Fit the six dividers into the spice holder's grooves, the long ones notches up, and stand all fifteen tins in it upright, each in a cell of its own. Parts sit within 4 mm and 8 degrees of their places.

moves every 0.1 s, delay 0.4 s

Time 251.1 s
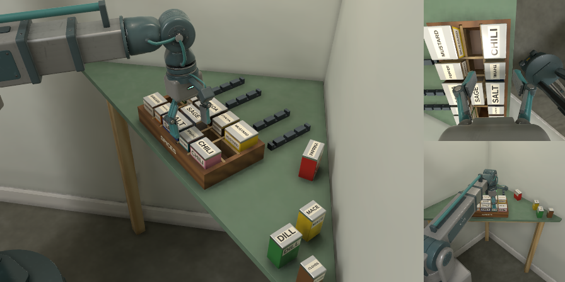C542 R487651435510599489420501441072e457597436

R561500489499482499500
R562500491499481499500
R562500492499482500500
R562500492499483499500
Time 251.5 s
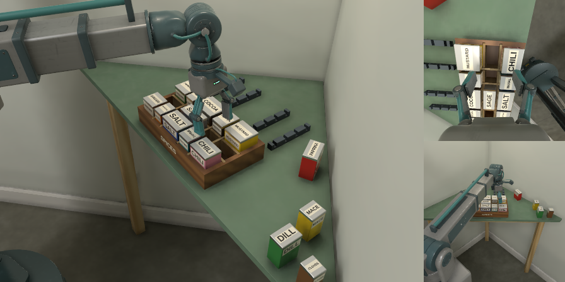C542 R505648432511599490429500430072e476594433

R557500493499486499500
R550501494499490499500
R540502495500494500500
R531504496500497500500
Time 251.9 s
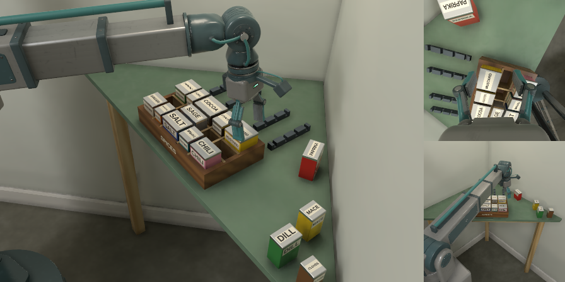C542 R524648429513599491445500417072e494593430

R526506497
R523507497
R523508497
R521509497
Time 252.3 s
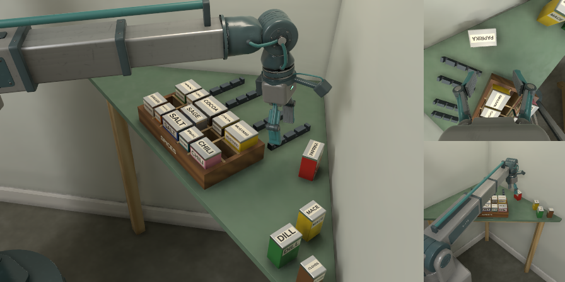C542 R539648427515599492454500411072e506594429

R518508498
R514507499
R509504499
hold
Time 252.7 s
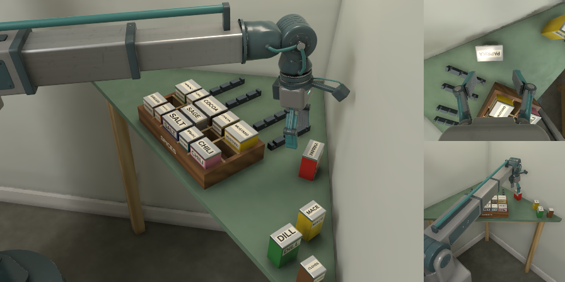C542 R547650426515599492455500411072e514595428

hold
hold
hold
hold
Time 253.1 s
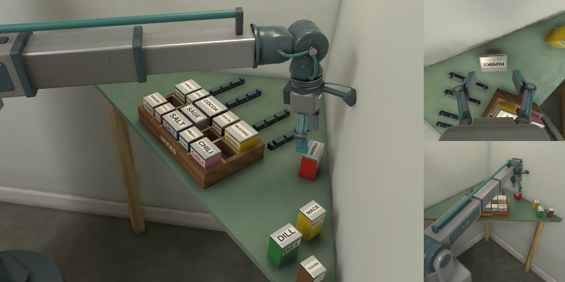C542 R553653425515599492455500411072e519598427

hold
R502502500
R504504499
R505507498
R506509498
R505510498
R504512498
R503513498
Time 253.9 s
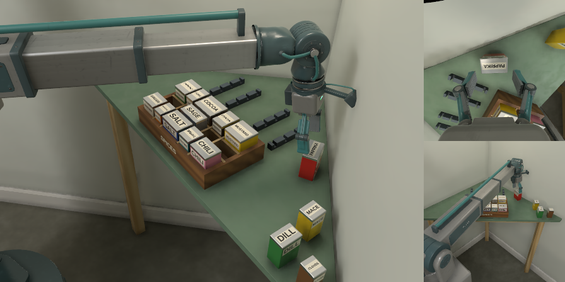C542 R553653425515599492455500411072e520598427

R502513498
R502512499
R501509499
R501506499
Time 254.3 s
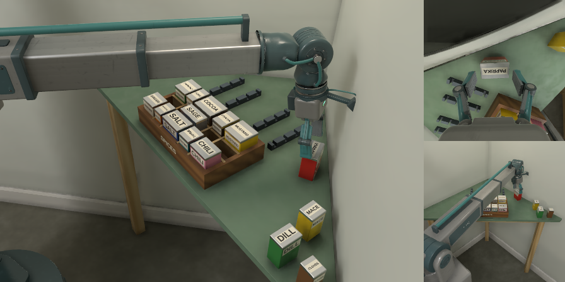C542 R555656425515599492455500411072e521601427

hold
hold
hold
R500500500500499500460
